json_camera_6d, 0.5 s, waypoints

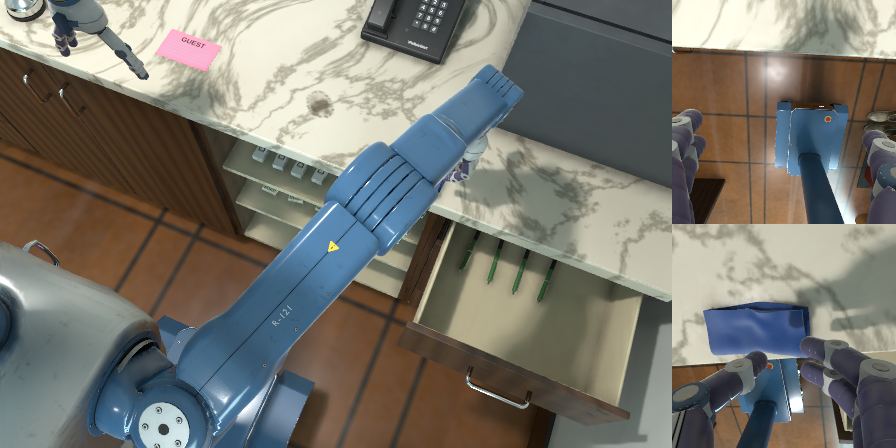R 192 -111 1044, -15 33 93, 86 51 -4, 26, tips 0 -22 146, 12 21 147, -12 21 147. L -404 -288 977, 0 40 92, 92 36 -15, 126, tips 0 75 145, 12 -74 147, -12 -74 147. Camera 1208, 0 -39 -92
{"right": {"position": [0.192, -0.111, 1.044], "rotation": [0.495, -0.793, 0.355, 0.856, 0.515, -0.043], "gripper": 0.026, "thumb": [0.000, -0.022, 0.146], "index": [0.012, 0.021, 0.147], "middle": [-0.012, 0.021, 0.147]}, "left": {"position": [-0.404, -0.288, 0.977], "rotation": [0.396, -0.842, 0.366, 0.918, 0.365, -0.153], "gripper": 0.126, "thumb": [0.000, 0.075, 0.145], "index": [0.012, -0.074, 0.147], "middle": [-0.012, -0.074, 0.147]}}

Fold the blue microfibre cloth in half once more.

{"right": {"position": [0.202, -0.084, 1.098], "rotation": [0.484, -0.799, 0.356, 0.862, 0.506, -0.036], "gripper": 0.028, "thumb": [0.000, -0.023, 0.146], "index": [0.012, 0.022, 0.147], "middle": [-0.012, 0.022, 0.147]}, "left": {"position": [-0.404, -0.288, 0.977], "rotation": [0.396, -0.843, 0.365, 0.918, 0.365, -0.153], "gripper": 0.126, "thumb": [0.000, 0.075, 0.145], "index": [0.012, -0.074, 0.147], "middle": [-0.012, -0.074, 0.147]}}
